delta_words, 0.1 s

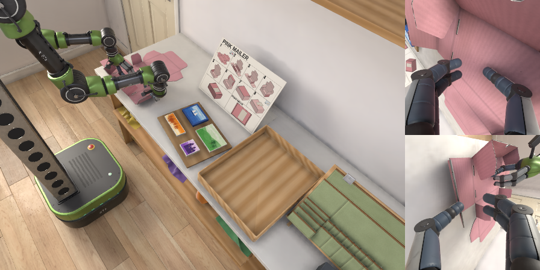R -229 999 1028, -46 66 59, -41 -75 51, 32, tips 0 -23 145, 12 26 146, -12 25 147. L -362 1055 1180, 56 76 -34, -64 65 40, 35, tips 0 26 145, 12 -26 146, -12 -25 147. Base. Camera 1089, 3 80 60, 100 -4 0

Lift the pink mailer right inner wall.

R left 2 down 4 away 3 tipaway 1 tipleft 1 close 2t500502500i500500500m500500500 L left 2 down 11 tipaway 0 open 28t500528502i500500500m500499500 B500500500
